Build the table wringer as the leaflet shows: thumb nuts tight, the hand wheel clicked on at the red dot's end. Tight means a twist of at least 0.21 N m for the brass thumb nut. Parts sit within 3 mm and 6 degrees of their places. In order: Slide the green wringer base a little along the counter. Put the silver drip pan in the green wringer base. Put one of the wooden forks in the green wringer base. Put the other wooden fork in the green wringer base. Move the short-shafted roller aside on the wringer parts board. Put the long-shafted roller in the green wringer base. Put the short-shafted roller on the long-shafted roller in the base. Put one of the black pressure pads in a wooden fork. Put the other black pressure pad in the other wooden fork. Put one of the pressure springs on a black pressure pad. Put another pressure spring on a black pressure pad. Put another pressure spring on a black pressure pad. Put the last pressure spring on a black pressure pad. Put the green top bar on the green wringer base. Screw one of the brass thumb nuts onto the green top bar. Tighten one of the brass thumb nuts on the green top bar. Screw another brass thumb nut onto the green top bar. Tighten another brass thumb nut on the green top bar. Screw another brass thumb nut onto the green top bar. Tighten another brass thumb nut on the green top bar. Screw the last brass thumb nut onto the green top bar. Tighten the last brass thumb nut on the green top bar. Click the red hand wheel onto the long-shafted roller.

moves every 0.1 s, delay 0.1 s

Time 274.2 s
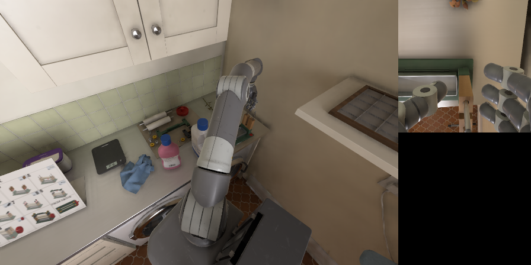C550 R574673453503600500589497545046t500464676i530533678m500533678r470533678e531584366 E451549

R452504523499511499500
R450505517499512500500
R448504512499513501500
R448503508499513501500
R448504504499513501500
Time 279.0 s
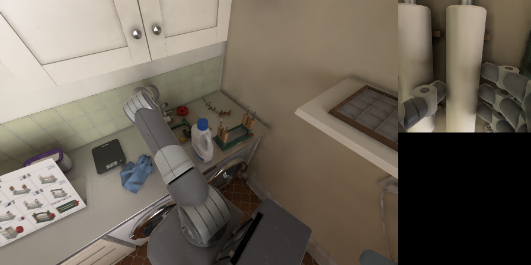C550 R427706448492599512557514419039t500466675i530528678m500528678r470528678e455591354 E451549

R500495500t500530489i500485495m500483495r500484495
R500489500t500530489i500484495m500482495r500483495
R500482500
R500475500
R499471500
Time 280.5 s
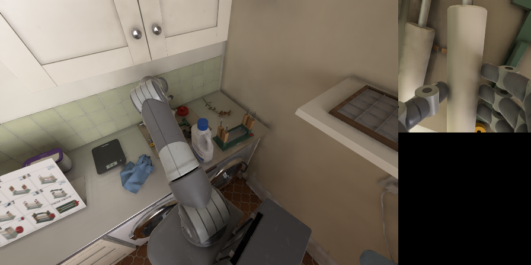C550 R446696448489599508583514445037t500467675i530528678m500527678r470527678e468579356 E451549

R550495503500473500500e538491513
R549495504499473500500e538496513
R549495504499473500500e536499513
R548495504499473500500
R548496505499473500500
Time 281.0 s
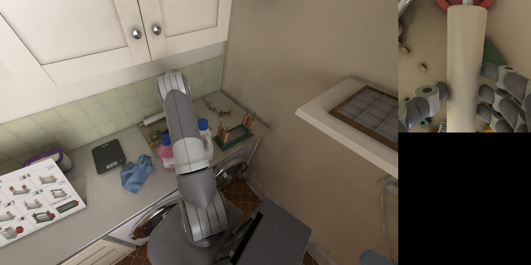C550 R473694449487599500599513494037t500467675i530527678m500527678r470527678e487577363 E451549

R548500505499473500500
R548505505499474500500
R546509504500474500500
R541513503501476500500
R535515501502480501500
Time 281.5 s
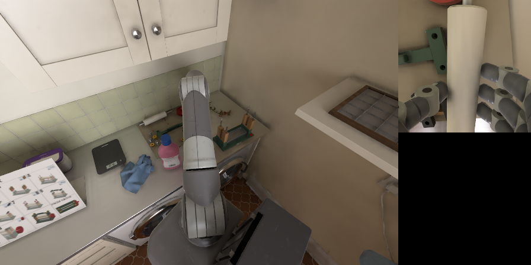C550 R499698451489599493589513543037t500467675i530527678m500527678r470527678e503584368 E451549

R526514500502485501500
R518510500501490500500
R508507500500495500500
R502506500
R500505500501500500500
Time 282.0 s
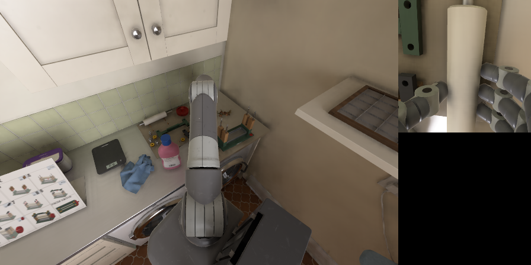C550 R508705452489599492581514557037t500467675i530527678m500527678r470527678e509588370 E451549

R500504499
R499501499
hold
R500499500
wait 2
R500500499t500523493i500488497m500487496r500488497
Rt500508498i500496499m500495499r500496499
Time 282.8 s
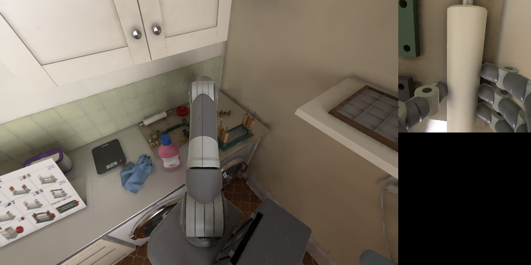C550 R508706452489599493581513557038t500467675i530528678m500528678r470528678e509589370 E451549

Rt500499500i500501500m500501500r500501500
Rt500498500i500502500m500502500r500502500
Rt500497500i500503500m500503500r500503500
Rt500496500i500504500m500504500r500504500
Rt500493500i500508500m500509500r500508500
Rm500507499
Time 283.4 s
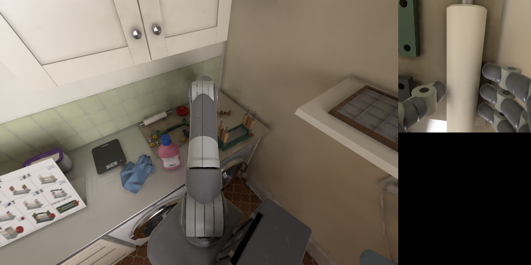C550 R508706451489599493581513557049t500461676i530533678m500533679r470533678e509589370 E451549

R500500500
Rt500501500
R500498500
R499489500
R498478500500501500500
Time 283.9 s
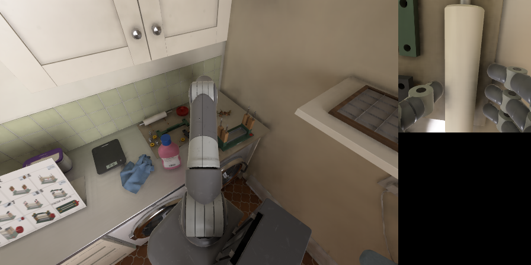C550 R507705451489599493581513557055t500460676i530538678m500538678r470538678e508588370 E451549

R490470502499506501500
R479469505498512502500
R467474507498518503500
R459481506498522504500
R454487505498524505500
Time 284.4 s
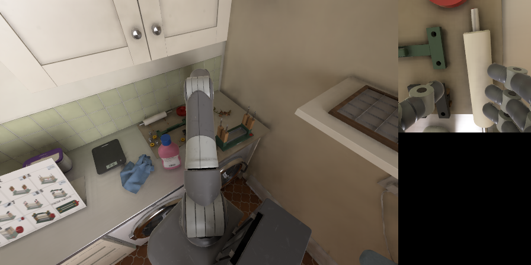C550 R493690454483598494592518534055t500460676i530538678m500538678r470538678e503582368 E451549

R452491504499525505500
R452494503499524505500
R452495503500524506500
R452496502501524506500
R453497501501524505500
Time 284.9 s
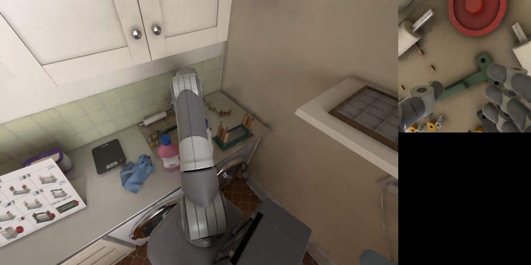C550 R466687457472596503595528488055t500460676i530538678m500538678r470538678e491578365 E451549

R452498502502525505500
R451499502502525505500e478490489
R452500501503524505500e476491488
R452501501504524505500
R451502501504524504500
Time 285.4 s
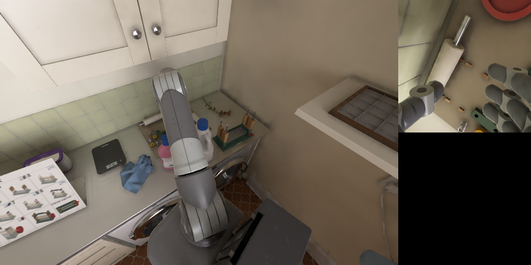C550 R439686459469593521576538448055t500460676i530538678m500538678r470538678e477574358 E451549

R452504502504523504500
R457509502504521503500
R464514502503517502500
R477517502502510501500
R492518501502504500500
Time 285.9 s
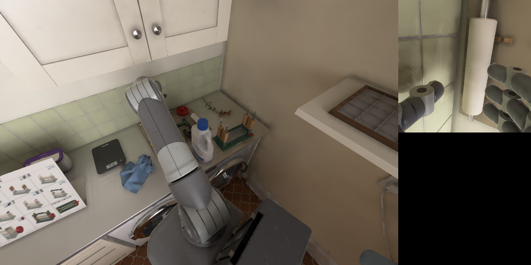C550 R418692461474590535553544427055t500460676i530538678m500538678r470538678e460580352 E451549

R501511501
hold
hold
R499500500500500500500
R500500500
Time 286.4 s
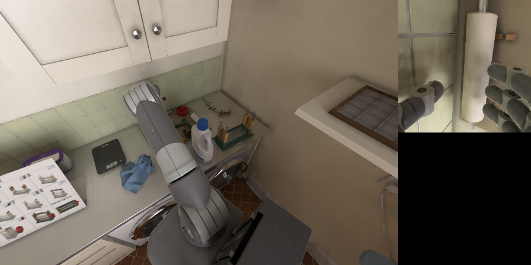C550 R418694461474589537552545427055t500460676i530538678m500538678r470538678e459581353 E451549

R500501500
R500510500
R501519501
R501522501
R500519500
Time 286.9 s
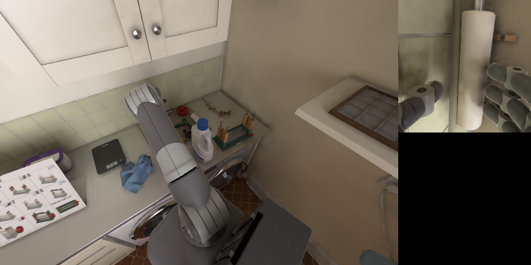C550 R418701461474589537552545427055t500460676i530538678m500538678r470538678e459585354 E451549

R500513499
R500508499
R500504500
R500502500
hold
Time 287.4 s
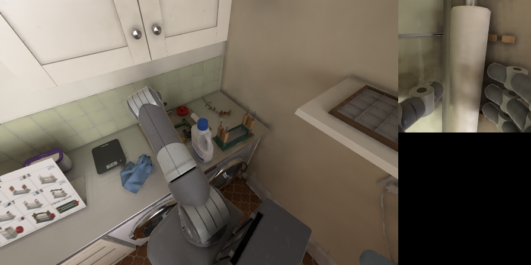C550 R418706461474589537552545427055t500460676i530537678m500538678r470537678e459588355 E451549

R500501500
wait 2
Rt500505500i500495500m500496500r500495500
hold
Ri500495500m500496500r500495500
R500500500t500505500i500495500m500496500r500495500
Ri500495500m500496500r500495500
Rt500505500i500499500m500496500r500495500
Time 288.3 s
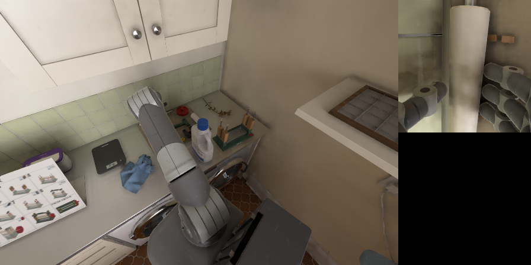C550 R418706461474589537552545427044t500466676i530532678m500533678r470531678e459588356 E451549

Rt500499500i500501500m500496500r500501500
Rt500501500i500499500m500501500r500499500
Rt500511497i500493498m500495499r500493498
Rt500523492i500487496m500489497r500486496
Rt500530488i500483495m500484495r500482495
hold
Ri500483496m500484496
hold
R500498500
R500495500
R500490500
